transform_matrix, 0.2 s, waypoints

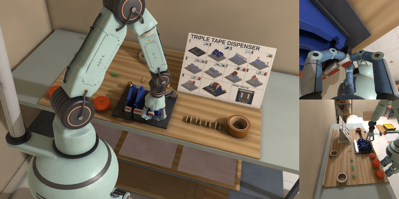R 256 -201 61, -2 9 -100, -95 -32 -1, 11, tips 0 -20 131, 10 6 131, -8 6 131. Base. Camera -612 -445 1035, 69 21 -69, 32 -95 3
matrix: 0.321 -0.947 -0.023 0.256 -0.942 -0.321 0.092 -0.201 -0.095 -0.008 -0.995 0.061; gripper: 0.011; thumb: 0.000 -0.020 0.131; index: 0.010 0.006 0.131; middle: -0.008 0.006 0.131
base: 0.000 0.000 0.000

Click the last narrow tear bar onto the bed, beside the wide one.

matrix: 0.316 -0.948 -0.022 0.256 -0.945 -0.317 0.078 -0.201 -0.080 -0.004 -0.997 0.062; gripper: 0.001; thumb: 0.000 -0.012 0.128; index: 0.002 0.002 0.126; middle: -0.001 0.000 0.125
